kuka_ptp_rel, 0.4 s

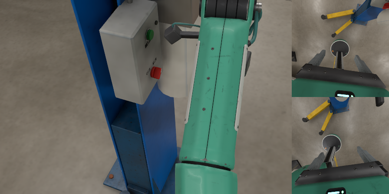R joints -2 126 36 117 -43 97 -137, 377 -331 1487, 0 0 -100, 0 -100 0, 110. L joints 112 25 -70 95 -65 115 -101, 495 76 1489, 0 0 -100, 0 -100 0, 98. Torso joints 830. Camera 381 551 2041, 34 -57 -75, -91 -41 -10

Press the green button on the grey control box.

R: PTP_REL {A1 0.08, A2 -0.08, A3 -0.03, A4 0.03, A5 -0.01, A6 0.06, A7 0.01}
L: PTP_REL {A1 5.66, A2 -1.99, A3 -8.90, A4 2.76, A5 -4.75, A6 -11.51, A7 -1.39}
L: GRIP(17.5)
